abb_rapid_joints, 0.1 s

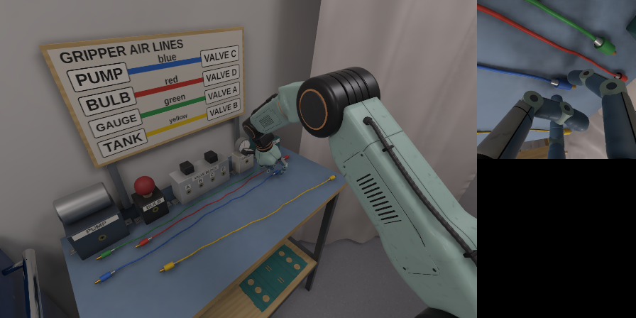R joints 29 39 78 -21 50 87, 474 -383 21, -8 -37 -93, -20 -90 38, 36, tips 0 29 102, 22 13 147, -21 13 147. Torso joints 200. Base. Camera 142 269 564, 51 -66 -55, -80 -60 -3
MoveAbsJ [29.4,39.1,77.6,-21.4,50.0,87.1], vmax, fine, tool0;
g_MoveTo 36.4;
Set_thumb [0.0,28.8,102.1];
Set_index [21.6,12.6,146.9];
Set_middle [-21.5,12.5,146.9];
Set_torso [199.8];
Set_base [0.0,0.0,0.0];

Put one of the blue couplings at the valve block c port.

MoveAbsJ [29.4,39.7,77.8,-21.7,49.2,87.5], vmax, fine, tool0;
g_MoveTo 36.0;
Set_thumb [0.0,28.7,102.2];
Set_index [21.8,12.7,146.8];
Set_middle [-21.5,12.6,146.8];
Set_base [0.0,0.1,0.0];
